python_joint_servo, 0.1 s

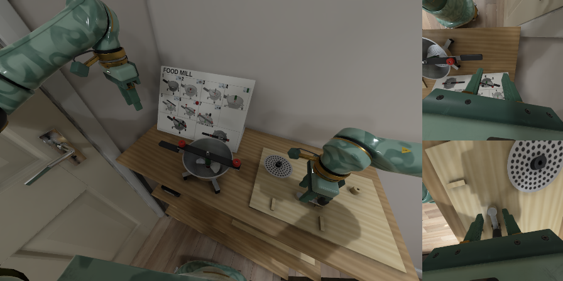R joints 104 60 -112 126 -124 89 -34, 384 -255 56, -1 -1 -100, 96 -26 0, 42. L joints 98 51 -69 90 147 -143 -116, 514 317 244, 0 -1 -100, 52 85 -1, 42. Torso joints 317. Base. Camera 153 11 493, 68 10 -73, 14 -99 0
right.servo_j([1.808, 1.041, -1.953, 2.205, -2.165, 1.562, -0.594])
right.gripper.move(0.042)
left.servo_j([1.714, 0.889, -1.207, 1.570, 2.570, -2.502, -2.016])
left.gripper.move(0.042)
torso.move(0.317)
base.move(0.000, 0.000, 0.000)

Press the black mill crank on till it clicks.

right.servo_j([1.746, 1.033, -1.969, 2.190, -2.211, 1.511, -0.553])
left.servo_j([1.714, 0.890, -1.207, 1.571, 2.570, -2.502, -2.016])
